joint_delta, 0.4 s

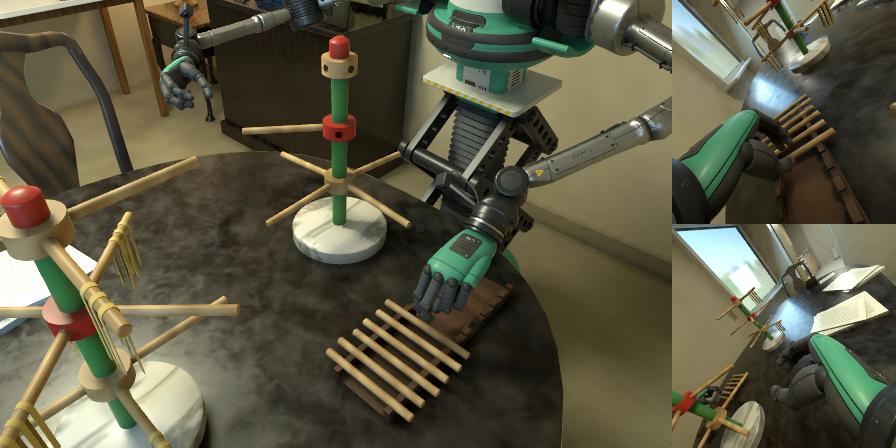R joints 63 50 -52 58 145 -57 -7, 638 -249 220, -11 96 -27, 99 11 1, 30, tips 15 24 124, 24 69 126, 6 69 125, -10 40 67, -21 39 59. L joints 86 73 -106 102 21 -34 80, 576 363 54, 26 3 -97, -96 -10 -26, 15, tips 15 -32 125, 24 -62 125, 6 -62 126, -10 -40 66, -21 -39 60. Torso joints 231. Base. Camera 1019 674 627, -50 -61 -61, -78 63 0

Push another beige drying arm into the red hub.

R500499500499500500500499t500500500i500499500m500500500r500500500l500501500 L482486505480479509525501t500500500i500500500r500500500l500500500 B500500500
